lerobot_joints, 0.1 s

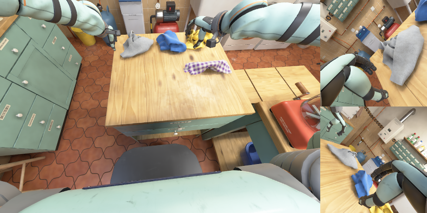R joints 95 81 -82 116 66 -42 67, 583 -186 1013, 31 15 -94, 85 40 35, 49, tips 13 8 105, 18 70 106, 4 71 105. L joints 123 37 -141 71 102 -24 74, 712 171 921, 9 0 -100, -100 0 -9, 50, tips 12 -8 105, 18 -71 105, 4 -71 105. Torso joints 197. Base. Head -6 54. Camera 158 -8 1294, 42 -6 -91, -10 -100 2
{"right_j1.pos": 95.4, "right_j2.pos": 81.3, "right_j3.pos": -81.6, "right_j4.pos": 116.1, "right_j5.pos": 65.5, "right_j6.pos": -41.8, "right_j7.pos": 66.7, "right_grip.pos": 61, "right_thumb_x.pos": 12.6, "right_thumb_y.pos": 8.4, "right_thumb_z.pos": 104.9, "right_index_x.pos": 17.6, "right_index_y.pos": 70.1, "right_index_z.pos": 105.6, "right_middle_x.pos": 3.8, "right_middle_y.pos": 70.6, "right_middle_z.pos": 105.3, "left_j1.pos": 123.1, "left_j2.pos": 36.6, "left_j3.pos": -141.2, "left_j4.pos": 70.6, "left_j5.pos": 102.2, "left_j6.pos": -24.1, "left_j7.pos": 73.7, "left_grip.pos": 62, "left_thumb_x.pos": 12.4, "left_thumb_y.pos": -8.3, "left_thumb_z.pos": 104.6, "left_index_x.pos": 18.1, "left_index_y.pos": -70.6, "left_index_z.pos": 105.2, "left_middle_x.pos": 3.5, "left_middle_y.pos": -70.5, "left_middle_z.pos": 105.2, "t1.pos": 196.9, "forward.pos": 0.0, "left.pos": 0.0, "turn_left.pos": 0.0, "pan.pos": -5.7, "tilt.pos": 54.4}

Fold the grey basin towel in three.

{"right_j1.pos": 102.1, "right_j2.pos": 84.4, "right_j3.pos": -81.8, "right_j4.pos": 118.0, "right_j5.pos": 72.2, "right_j6.pos": -44.3, "right_j7.pos": 64.6, "right_grip.pos": 61, "right_thumb_x.pos": 12.7, "right_thumb_y.pos": 8.1, "right_thumb_z.pos": 104.9, "right_index_x.pos": 17.6, "right_index_y.pos": 70.4, "right_index_z.pos": 105.6, "right_middle_x.pos": 3.7, "right_middle_y.pos": 71.1, "right_middle_z.pos": 105.3, "left_j1.pos": 130.0, "left_j2.pos": 39.8, "left_j3.pos": -141.6, "left_j4.pos": 75.2, "left_j5.pos": 103.8, "left_j6.pos": -26.3, "left_j7.pos": 73.3, "left_grip.pos": 62, "left_thumb_x.pos": 12.5, "left_thumb_y.pos": -8.3, "left_thumb_z.pos": 104.6, "left_index_x.pos": 18.1, "left_index_y.pos": -70.8, "left_index_z.pos": 105.2, "left_middle_x.pos": 3.6, "left_middle_y.pos": -70.4, "left_middle_z.pos": 105.2, "t1.pos": 170.6, "forward.pos": 0.1, "left.pos": 0.0, "turn_left.pos": 0.0, "pan.pos": -5.7, "tilt.pos": 54.3}
